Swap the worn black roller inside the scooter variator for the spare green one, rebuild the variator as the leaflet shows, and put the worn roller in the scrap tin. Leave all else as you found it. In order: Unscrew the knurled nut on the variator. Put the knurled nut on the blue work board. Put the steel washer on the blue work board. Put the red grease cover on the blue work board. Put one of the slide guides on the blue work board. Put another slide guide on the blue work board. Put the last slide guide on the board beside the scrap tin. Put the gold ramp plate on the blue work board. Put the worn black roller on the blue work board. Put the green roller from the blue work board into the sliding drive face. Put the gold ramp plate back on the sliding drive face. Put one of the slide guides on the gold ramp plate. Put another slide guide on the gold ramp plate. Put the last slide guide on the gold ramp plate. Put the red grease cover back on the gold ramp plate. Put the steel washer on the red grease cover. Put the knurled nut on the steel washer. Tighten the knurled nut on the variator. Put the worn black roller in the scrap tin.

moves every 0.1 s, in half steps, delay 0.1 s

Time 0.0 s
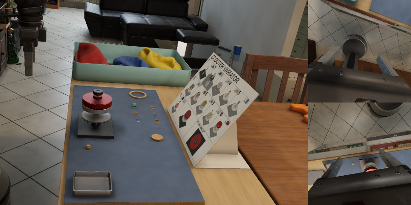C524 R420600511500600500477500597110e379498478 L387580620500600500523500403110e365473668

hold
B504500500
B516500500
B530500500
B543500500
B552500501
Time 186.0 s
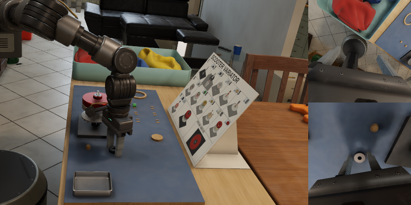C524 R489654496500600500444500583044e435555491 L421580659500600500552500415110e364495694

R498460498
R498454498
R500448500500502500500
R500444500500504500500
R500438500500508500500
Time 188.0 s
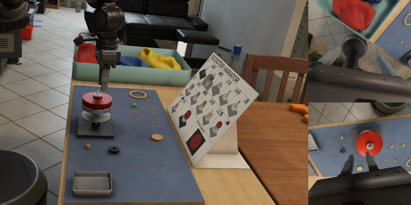C524 R473612524500600499472501596036e420524498 L421580659500600500552500415110e364495694

R482524534
R492536518
R498538506500502500500
R500532500500502500500
R500518500
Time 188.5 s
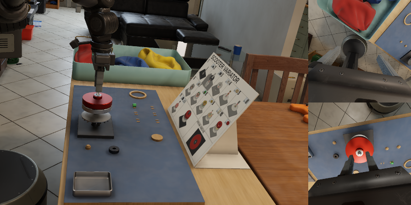C524 R469619532500600500477500597036e423528496 L421580659500600500552500415110e364495694

hold
hold
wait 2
R500500500500500500496
R500504500
R500506500
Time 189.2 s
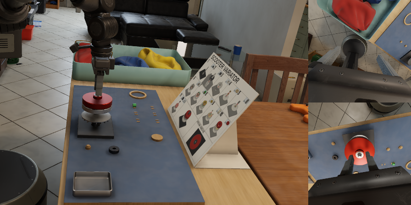C524 R469621532500600500477500597036e424529496 L421580659500600500552500415110e364495694

R502506500500500500506
R502506500500500500506
hold
R498504502
hold
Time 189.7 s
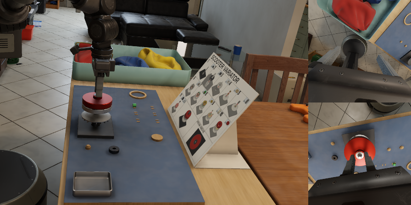C524 R470623532500600500477500597028e425530496 L421580659500600500552500415110e364495694

R498502500
R500502500
hold
R500502500
hold
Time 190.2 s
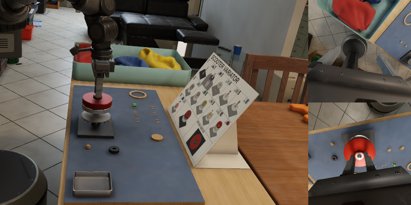C524 R469623532500600500477500597028e425531496 L421580659500600500552500415110e364495694

R500500500
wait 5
R500500500500500500497
R500500500500500500508
R500500500500500500508
R500500500500500500497
hold
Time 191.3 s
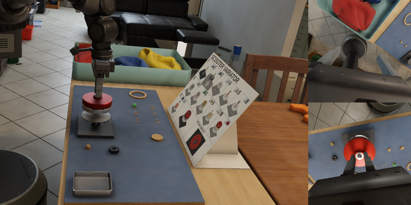C524 R469623532500600500477500597026e425531496 L421580659500600500552500415110e364495694

hold
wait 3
R500494500
R500490500
R500488502
R500490502
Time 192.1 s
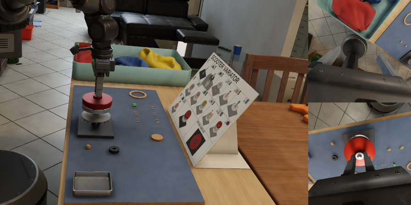C524 R470622532500600500477500597024e425530496 L421580659500600500552500415110e364495694

R500490500
R500488500
R500486500
R500486500
R500488500
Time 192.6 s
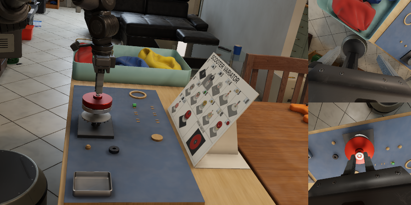C524 R470619532500600500477500597024e424528496 L421580659500600500552500415110e364495694

R500490500
R500492500
hold
hold
R500498498
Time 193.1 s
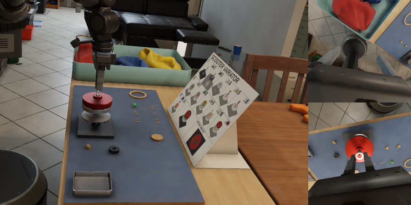C524 R470617532500600500477500597024e423527497 L421580659500600500552500415110e364495694

R500496486500496500500
R500494472500492500500
R499494460500490500500
R499496452500490500500
R499498446500490500500
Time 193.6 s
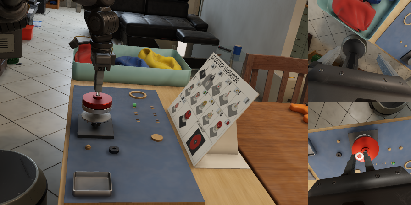C524 R470616525500600500471500596024e420527495 L421580659500600500552500415110e364495694

R499500440500490500500
R499504434500490500500
R499508432498490500500
R497514432498490500500
R497524436500490500500
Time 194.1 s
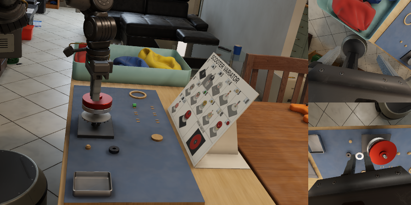C524 R469617508500600500462500593024e413527492 L421580659500600500552500415110e364495694

R497540446500490500500
R499556460498490500500
R500566480498490498500
R498568494500490500500
R498566502
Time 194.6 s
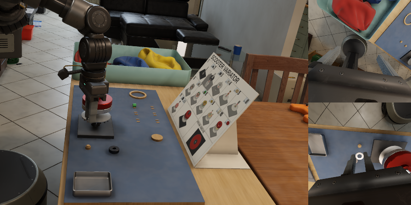C524 R469631497500600501453499589024e413533488 L421580659500600500552500415110e364495694

R500562502
R500558502
R500552502
R500542502
R498530502
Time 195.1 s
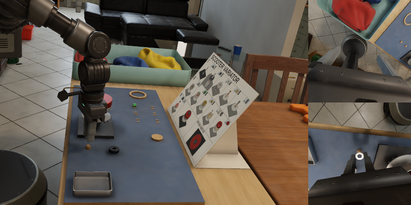C524 R469647498499600501452499588024e418543486 L421580659500600500552500415110e364495694

R498516502
hold
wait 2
R500500500
R500502498
R502502496
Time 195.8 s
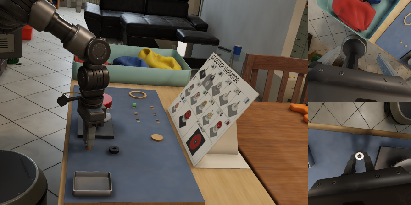C524 R469650498499600501452499588024e419545486 L421580659500600500552500415110e364495694

R502504498
R500506500
R500504500
R502502500
R500502500
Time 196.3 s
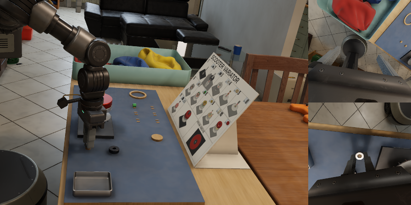C524 R469651497499600501452499588024e420546486 L421580659500600500552500415110e364495694

hold
R500502502
R500504502
R500504500
R500504500
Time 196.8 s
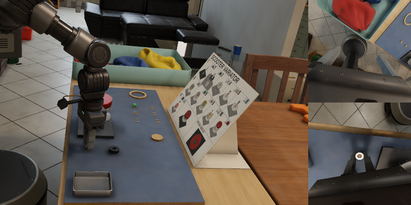C524 R469652497499600501452499588024e420546486 L421580659500600500552500415110e364495694

hold
R500502500
hold
R498502500
hold
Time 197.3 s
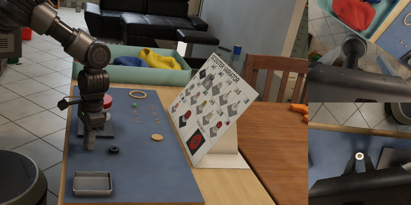C524 R469653497499600501452499588024e421547486 L421580659500600500552500415110e364495694

R500500500
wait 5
R498500500500500500512
hold
hold
hold
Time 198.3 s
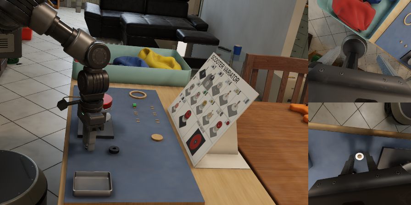C524 R469653497499600501452499588036e420547486 L421580659500600500552500415110e364495694

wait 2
R500484500
R498470500
R500460502
R500452502
R500446500
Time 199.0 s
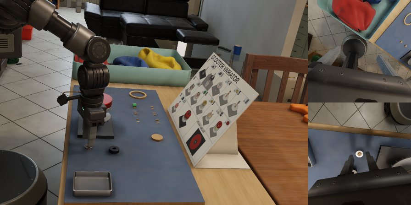C524 R469648497499600501452499588036e419543486 L421580659500600500552500415110e364495694

R500442498
R500436498500502500500
R498430500500504500503
R498428502500506500500
R500428506500508500505
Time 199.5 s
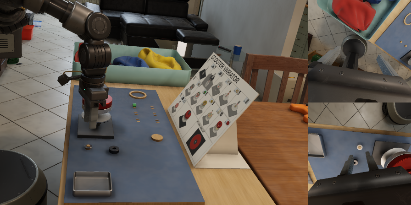C524 R469631497500600500454500589036e414534488 L421580659500600500552500415110e364495694

R500432522500510500500
R499442540500512500500
R499460560500512500500
R499480572500510500500
R499492576500510500500
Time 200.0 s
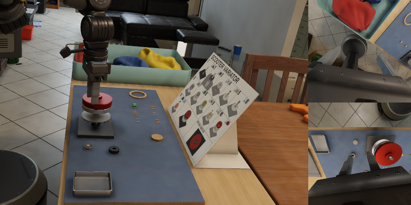C524 R469615505500600500462500593041e411526492 L421580659500600500552500415110e364495694

R501496576500510500505
R501496574500510500500
R499498570502510500500
R499510560502510500497
R499524546502510500500
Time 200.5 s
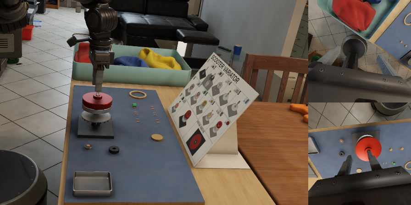C524 R469614525501600499471501596046e418526495 L421580659500600500552500415110e364495694

R500536528500508500500
R502544512
R502540504
R500534502
R500520502
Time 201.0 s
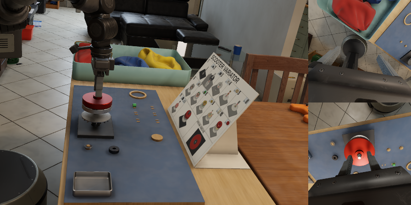C524 R469623532500600499477501597043e425532495 L421580659500600500552500415110e364495694

hold
hold
hold
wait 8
R500500498502500500495
R500502496
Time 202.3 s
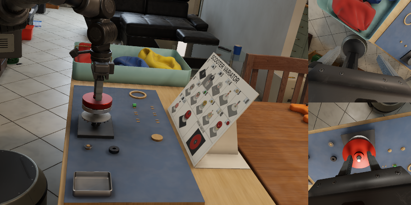C524 R469626532500600499476501597043e426534494 L421580659500600500552500415110e364495694

R500502496502500500495
R500500498500500500500
R500498500500500500495
hold
R500500500500500500495
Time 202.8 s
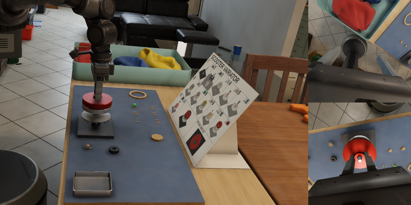C524 R469626531500600501476500597030e425534494 L421580659500600500552500415110e364495694

hold
R500500500500500500495
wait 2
R500498500
R500494500
R500490500
R498488498
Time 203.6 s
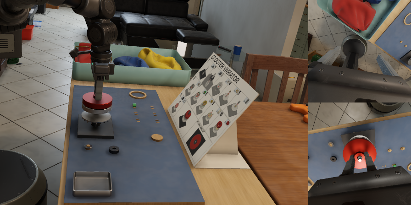C524 R469625531500600501476499597029e425534494 L421580659500600500552500415110e364495694

R498488498
R500488498
R500488498
R500488498e498484508
R500488500
